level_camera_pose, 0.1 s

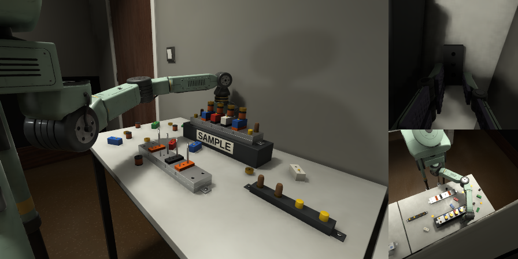R 129 304 892, 0 100 0, 63 0 78, 25. Base. Camera 1175, 0 32 95, 100 -1 0
R532576473500600500563500578025 B500500500

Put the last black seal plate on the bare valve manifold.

R532570473500600500563500578013
